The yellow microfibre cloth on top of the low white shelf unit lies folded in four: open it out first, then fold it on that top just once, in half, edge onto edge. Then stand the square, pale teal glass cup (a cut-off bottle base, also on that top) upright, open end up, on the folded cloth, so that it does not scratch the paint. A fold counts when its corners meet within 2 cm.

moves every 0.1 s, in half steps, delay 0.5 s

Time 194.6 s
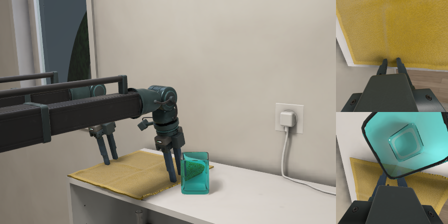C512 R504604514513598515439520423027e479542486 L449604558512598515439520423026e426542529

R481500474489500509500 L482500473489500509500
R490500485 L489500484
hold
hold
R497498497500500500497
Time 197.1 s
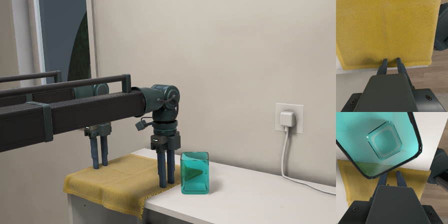C512 R497605505500600500438500422025e480542487 L442605549500600500438500422026e427542530

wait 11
R500498500500500500490 L500498497500500500490
R500498500500500500490 L500498497500500500490
R500500500503500500490 L500498497500500500490
hold
hold
R500500500500500500492 L499500498500500500491
R500500500500500500492 L499498498500500500491
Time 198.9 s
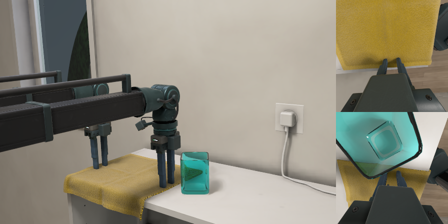C512 R497605505500600499438499422025e480542487 L442605549500600500438500422026e427542530

R500498500500500500492 L500498500500500500492
L500498500500500500493
hold
R500500500502500499500 L500500500502500499500
hold
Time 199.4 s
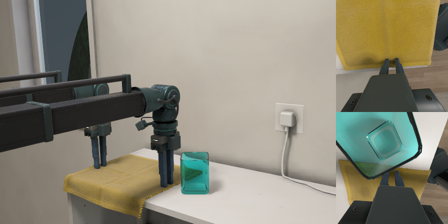C512 R497605505500600500438500422016e480542487 L442605549500600500438500422015e427542530

hold
hold
hold
hold
hold
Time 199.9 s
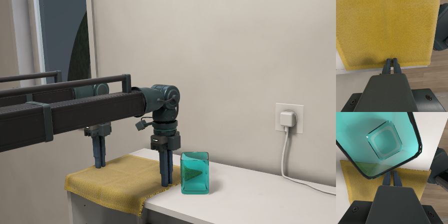C512 R497605505500600500438500422007e480542487 L442605549500600500438500422007e427542530

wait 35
R500498500506500495500 L500498500506500495500
R501498502513500491500 L500498500513500491500
R503494503521500485500 L503494503521500485500
R504490505527498479500 L504490505527498479500
R505484509531498478495 L507484508530498477495
R508476509531498478500 L508476509533498477500
R508468509531498478500 L509468511533496477500
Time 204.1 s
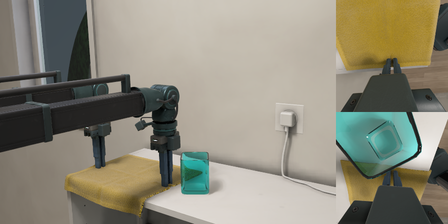C512 R497605505503600503438504422007e478542484 L442605549502600502438503422007e425542527

R508462512531498478500 L509462511531496478500
R509458513530498477500 L510458515530496480500
R511454516529498478500 L511454516530496480500
R513450518530496480500 L514450517530496477500
R516446518531496478500 L514446517530496477500
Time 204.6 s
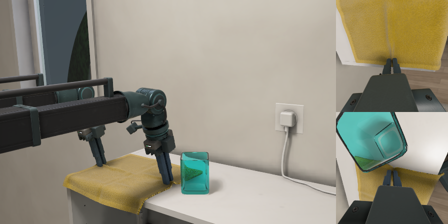C512 R498602507520594527443534425006e468542471 L444602551520594527442534425003e414542513

R516442518530496477500 L515444521530496480500
R515440521529496478500 L517440523530496480500
R515436524530498480500 L518436524531496478500
R518432527530496480500 L518432524531496478500
R523428533530494480500 L522428531530494480500
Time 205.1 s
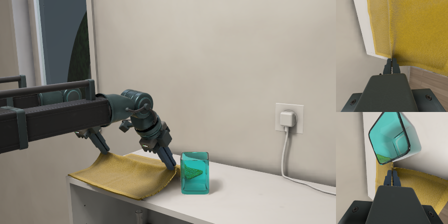C512 R502591512536577552454563437003e461542461 L447591556536578552455563437003e408542503

R528426539531494481500 L528426539531492481500
R532424544531494481500 L535424544531492481500
R530430538528494484500 L530430538528494484500
R504470505512498492500 L504470505512498492500
R474512467493502504500 L474512467493502504500
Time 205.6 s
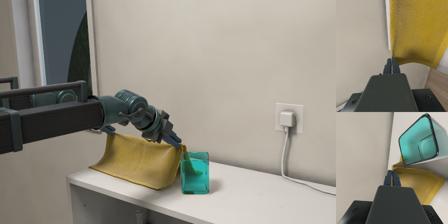C512 R507575519547552571471585456003e460542457 L453575563546553571472585456003e408542499

R455536444484504511500 L455536444482504510500
R452548438478504514500 L451548439478504514500
R454556440473504515500 L454556440475506516500
R456560443473506518500 L456560443473506518500
R460560447472506519500 L459560446470506518500
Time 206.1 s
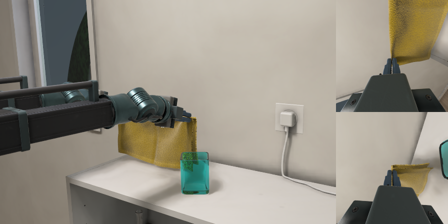C512 R512563526549533581483594472003e462542457 L459563569548533581483594471003e410542499

R463560450470506520500 L463560450469508519500
R466558458470506520500 L468558456470508520500
R472554464470506520500 L473554462471508522500
R477550470470506520500 L477550467471508522500
R479546473472506519500 L479544473472506519500
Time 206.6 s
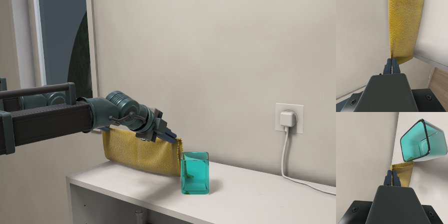C512 R500577510546556569469583454003e453542450 L446577554545556569469583453003e400542492

R485534479477504517500 L483532480477504517500
R490522485485504513527 L488520486484504511527
R495508491491502508500 L495508491490502506500
R497500497 L497500497
hold
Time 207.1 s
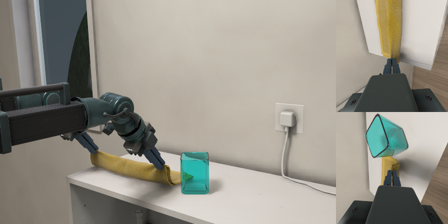C512 R492592501536580548452560436003e452542454 L438593544536580548451560436003e400542496

hold
hold
hold
hold
R497496497
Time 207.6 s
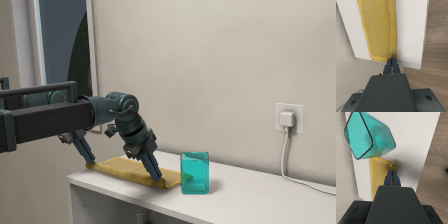C512 R491597498531587538446549432006e454542456 L437597542531587538446549432016e401542499

R496490495505500496500 L496490495506500498500
R495480494511500491500 L493480492512500492500
R495468494520500486500 L492468494520500486500
R499460498524500482500 L494460502523500480500
R510458512524500482500 L492458531523500480500
R522460529521500485500 L486460557521500485500
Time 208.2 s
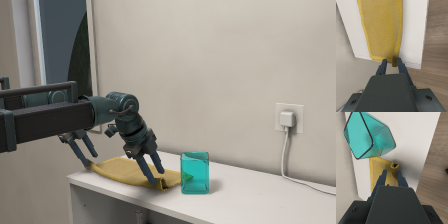C512 R491597498531587539446550432030e454542456 L437597542531587538446549432030e401542498

R524468532514500488500 L487468559515500490500
R518478524509500492500 L491478545509500492500
R508486509 L495486522
hold
hold
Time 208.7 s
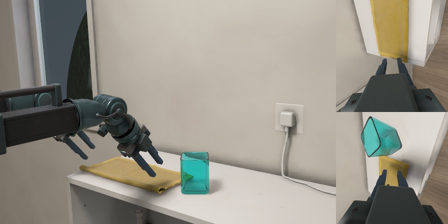C512 R492588500542573553454568443030e448542449 L435588546542573553454568442030e392542494

R499496498
L502496496
L518500493496502498500
L538504486489504496500
L564508479484506493500
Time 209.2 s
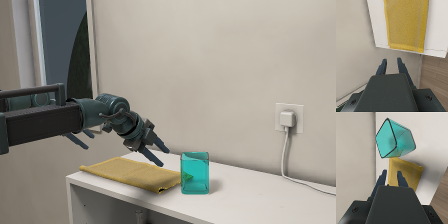C512 R495585504546568557458573447030e450542451 L433585554546568557458573447030e391542498

L582510472478508493500
L590512470476510494500
L590510470476510494497
L589510471476508494500
L587510470476508497500
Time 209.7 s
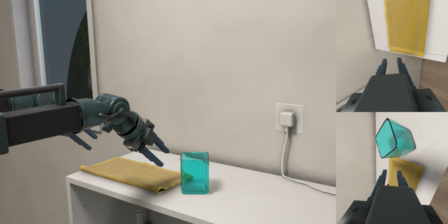C512 R495585505546568557458573447030e450542451 L439586553548570553458571444030e396542500

L587512470476510500500
L586512471474508501500
L583514471473508505500
L576516472471508509500
L560518478469508513500
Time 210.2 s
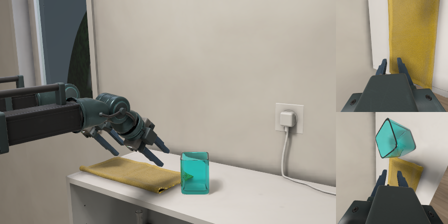C512 R495585505545568557458573446030e450542451 L464590545555577532457560432030e415542507

L540518482470508518500
L521520487477506522500
L509520492481506527500
L503518495486506530500
L500516497490504532500
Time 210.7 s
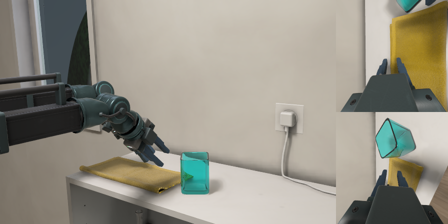C512 R495585505545568557458573446030e450542451 L487595538552585507449538423027e438542517

L499510496494502526500
L499504496496502520500
hold
L499496498500500503500
L499496498500500500497
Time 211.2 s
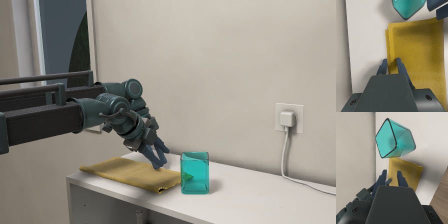C512 R495585505545568557458573446030e450542451 L491602535530595488439510421027e456542526

L499496498500500500490
L499496498500500500490
L499496498500500500490
L499496498500500500490
L499496498502500499492
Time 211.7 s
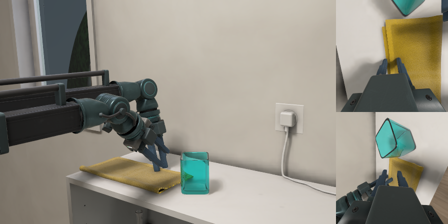C512 R495585504545568557458573446030e450542451 L491603535518597485438500422027e461542528

L499496498502500499492
L499496498500500500491
L499496498500500500495
hold
hold
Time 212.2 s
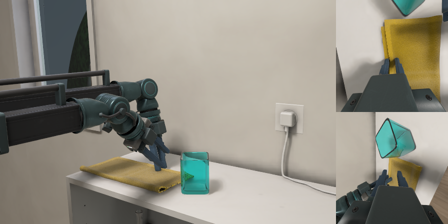C512 R495585504545568557458573446030e450542451 L491603535518597485438499422017e461542528

L499496498503500497500
L497494497509498492500
L496494495515498487490
L496490495523496483500
L497484497527496479500
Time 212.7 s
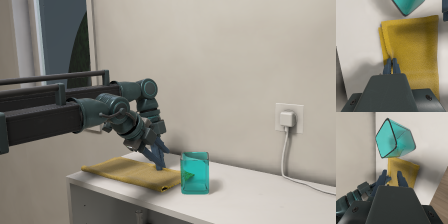C512 R495585504545568557458573446030e450542451 L491603535518597485438500422004e461542528

L496480498529496478500
L493478501523496480500
L487480506518498484500
L487484509511498491500
L493490504505498496500
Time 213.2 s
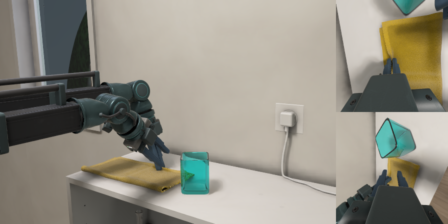C512 R495585505545568557458573446030e450542451 L491602535530595501441520422003e453542518

L497494500
hold
hold
L497500497494502502500
L499504498487502506500
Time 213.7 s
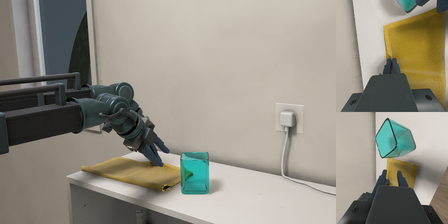C512 R495585505545568557458573446030e450542451 L489599537541590514446537424003e444542511

L501508502479504510500
L500508500472506513500
L498506501469506513500
L497500503469506513500
L498496501475504511500
L499494498482504510500
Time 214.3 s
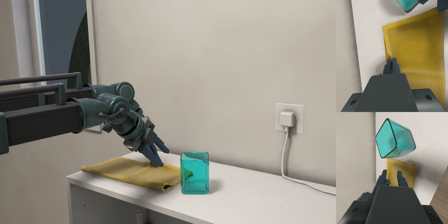C512 R495585505545568557458573446030e450542451 L489600537538592508444530423003e447542517

L497494497491502505500
hold
hold
hold
L494496502
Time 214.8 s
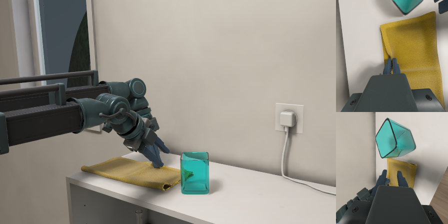C512 R495585505545568557458573446030e450542451 L489602538527595482438503421003e455542532

L491496505500500500527
hold
L496496498
hold
hold
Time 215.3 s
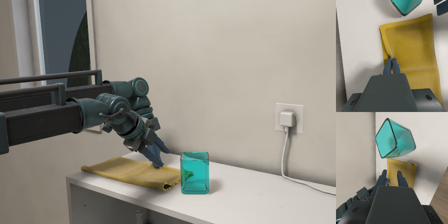C512 R495585505545568557458573446030e450542451 L489602538526595480438500422003e455542533

hold
L499494498
L499490498499500493500
L500484500500498484500
L498476501501496473500
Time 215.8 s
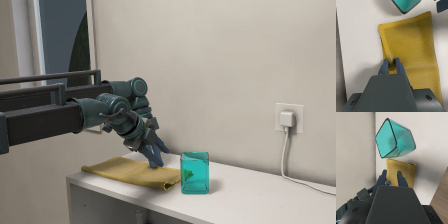C512 R495585505545568557458573446030e450542451 L488602539526595480438500422030e454542533

L497468500504496465500
L497466500510494465500
L493466501518492469500
L475472505526492475500
L454476511530490482500
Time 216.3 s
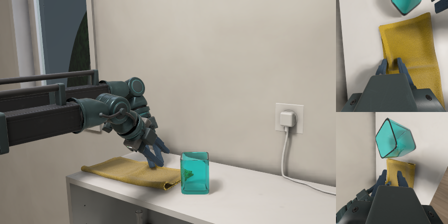C512 R495585505545568557458573446030e450542451 L488600539533592480439505421030e448542533

L432480516533488490500
L415482520534488494500
L403484522537488500500
L398486522535488504500
L398486522535488507500
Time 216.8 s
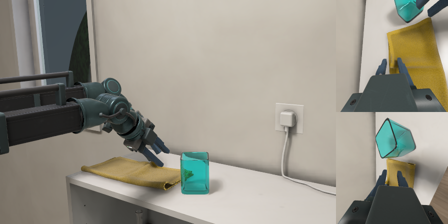C512 R495585504545568557458573446030e450542451 L485593540559581496448533421030e429542523

L399484523535486510500
L400482522534486513500
L405480521532486512500
L425480517526488512500
L448484510519492510500
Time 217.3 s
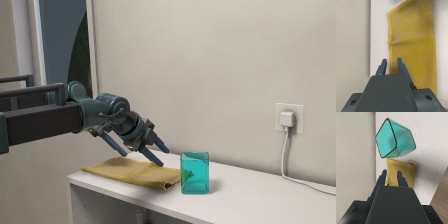C512 R495585504545568557458573446030e450542451 L460590547559576528457559431030e406542508

L473488505510496505500
hold
hold
hold
L508502501493502498500
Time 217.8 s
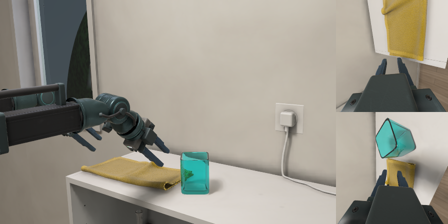C512 R495585504545568557458573446030e450542451 L437586553547569555458572445030e392542498

L518508508486504496500
L530514519479508494500
L539518524474510494497
L543520526469510495500
L545518525468510496500
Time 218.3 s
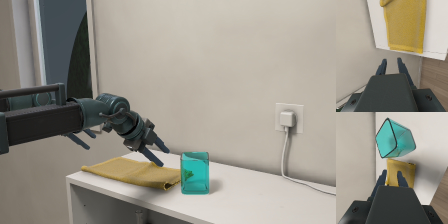C512 R495585505545568557458573446030e450542451 L435585553546568556457573446030e392542498

L542516525467510499500
L541516523467510502500
L537516518467510505500
L531516515468508509500
L522516510472508513500
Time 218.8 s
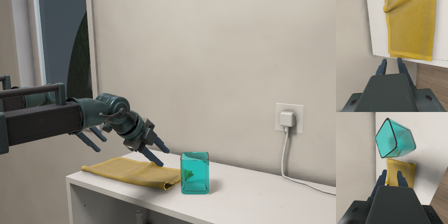C512 R495585505545568557458573446030e450542451 L445591560553577536456561434030e400542519

L515516503473508518500
L509516498477506522500
L505516496481504527500
L502516496486504530500
L500514497492504531500
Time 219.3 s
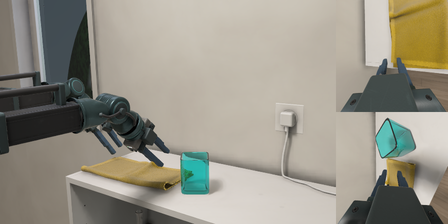C512 R495585505545568557458573446030e450542451 L456596565551586506448536423027e412542542

L500508497495502525500
L499504496498500520500
L497500497499500511500
hold
hold
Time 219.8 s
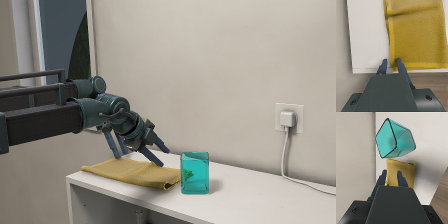C512 R495585504545568557458573446030e450542451 L458602566529595488439509421027e428542552

L499496498502500499473
hold
hold
hold
hold
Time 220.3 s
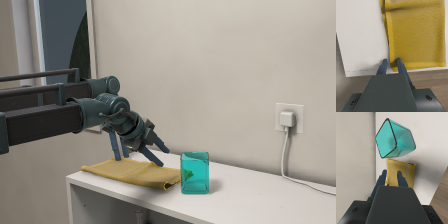C512 R495585504545568557458573446030e450542451 L458604565517598486438499422027e433542553

hold
hold
hold
hold
L499494498506500495500
